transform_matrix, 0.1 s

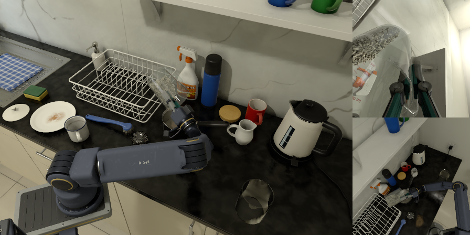R 467 297 1045, -27 92 30, -68 -40 61, 3. Camera 257 -434 1700, 23 66 -72, 95 -32 1
matrix: -0.679 -0.682 -0.272 0.467 0.035 -0.401 0.915 0.297 -0.733 0.612 0.296 1.045; gripper: 0.003

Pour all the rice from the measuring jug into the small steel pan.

matrix: -0.691 -0.672 -0.267 0.469 0.080 -0.438 0.896 0.292 -0.718 0.597 0.356 1.040; gripper: 0.000
